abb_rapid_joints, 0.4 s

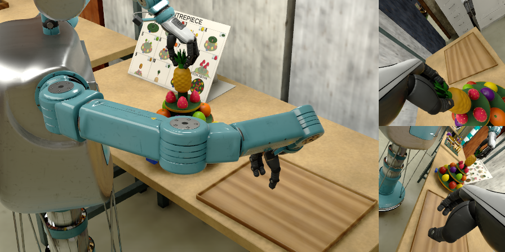R joints 96 53 -100 70 132 -81 -90, 483 -310 1082, -1 0 -100, -21 98 0, 42, tips 15 18 124, 21 75 126, 4 75 125. L joints 124 63 -110 130 86 -55 31, 406 184 1177, 0 0 -100, -78 62 0, 19, tips 15 -25 124, 21 -60 125, 4 -59 126. Torso joints 406. Base. Camera 30 -1367 1897, 21 84 -51, 97 -26 -2
T_ROB_R: MoveAbsJ [96.2,52.7,-100.5,70.1,131.9,-81.4,-90.2], vmax, fine, tool0;
T_ROB_R: g_MoveTo 41.9;
T_ROB_R: Set_thumb [14.8,18.1,124.4];
T_ROB_R: Set_index [21.4,75.0,125.7];
T_ROB_R: Set_middle [4.1,75.1,125.0];
T_ROB_L: MoveAbsJ [123.5,63.4,-109.7,129.6,86.4,-54.6,31.2], vmax, fine, tool0;
T_ROB_L: g_MoveTo 18.9;
T_ROB_L: Set_thumb [15.3,-25.2,124.2];
T_ROB_L: Set_index [21.1,-59.6,125.3];
T_ROB_L: Set_middle [4.1,-58.5,125.9];
Set_torso [405.6];
Set_base [0.0,0.0,0.0];

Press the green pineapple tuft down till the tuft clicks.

T_ROB_R: MoveAbsJ [96.3,52.7,-100.5,70.3,131.9,-81.3,-90.1], vmax, fine, tool0;
T_ROB_R: g_MoveTo 42.2;
T_ROB_R: Set_thumb [15.0,17.4,124.4];
T_ROB_R: Set_index [21.4,75.1,125.6];
T_ROB_L: MoveAbsJ [123.8,63.6,-109.4,129.5,87.0,-54.9,30.8], vmax, fine, tool0;
T_ROB_L: g_MoveTo 2.9;
T_ROB_L: Set_thumb [15.3,-28.2,124.2];
T_ROB_L: Set_index [21.1,-57.5,125.4];
T_ROB_L: Set_middle [4.1,-57.5,125.4];
